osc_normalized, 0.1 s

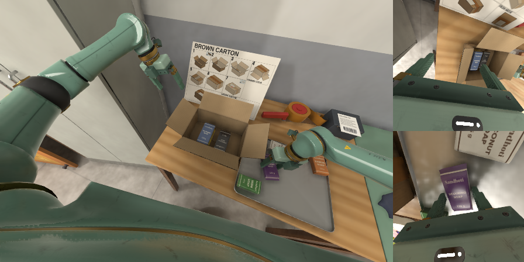R 402 -238 28, -4 17 -98, 19 -97 -17, 62. L 562 239 216, 9 -36 -93, -18 -92 34, 110. Base. Camera 134 17 583, 54 14 -83, 25 -97 0

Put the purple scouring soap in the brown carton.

[0.000, 0.000, 0.000, 0.000, 0.000, 0.000, 0.33, 0.000, 0.000, 0.000, 0.000, 0.000, 0.000, -1.00, 0.000, 0.000, 0.000]
